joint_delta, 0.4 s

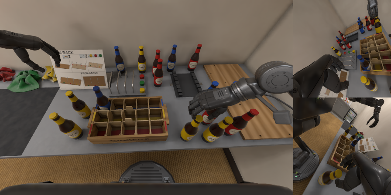R joints 81 81 -77 133 113 -63 -37, 281 -210 1036, 0 0 -100, 9 100 0, 43, tips 15 18 124, 21 76 126, 4 76 126, -13 76 122, -27 78 110. L joints 93 77 -73 91 118 -77 -39, 442 380 1145, 5 -7 -100, -57 82 -9, 40, tips 15 -19 125, 21 -74 125, 4 -74 126, -13 -75 122, -28 -76 110. Torso joints 338. Base. Head 0 52. Camera 72 1 1422, 61 0 -79, 0 -100 0

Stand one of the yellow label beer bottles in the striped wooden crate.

R492499496498493507496501t500500500i500500500m500500500r500499500l500500500 L500500500500500500500501t500500500m500500500r500500500l500501500 B500500500 E499500
